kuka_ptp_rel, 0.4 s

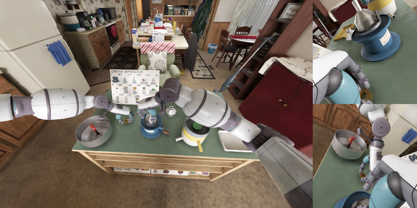R joints 72 33 -58 120 61 -74 4, 572 55 965, 0 0 -100, 37 93 0, 23, tips 22 28 153, 22 88 155, 9 54 93. L joints 106 56 -116 99 111 -29 -46, 658 225 813, 0 0 -100, -35 94 0, 26, tips 20 -31 153, 29 -77 154, 5 -79 154. Torso joints 491. Base. Head 0 45. Camera 191 0 1459, 71 0 -71, 0 -100 0

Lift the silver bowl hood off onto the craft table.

R: PTP_REL {A1 0.10, A2 -0.01, A3 0.06, A4 0.02, A5 0.05, A6 -0.06, A7 0.01}
R: GRIP(22.2)
L: PTP_REL {A1 -0.61, A2 -0.29, A3 -0.14, A4 -0.40, A5 0.03, A6 0.74, A7 -0.51}
L: GRIP(11.5)
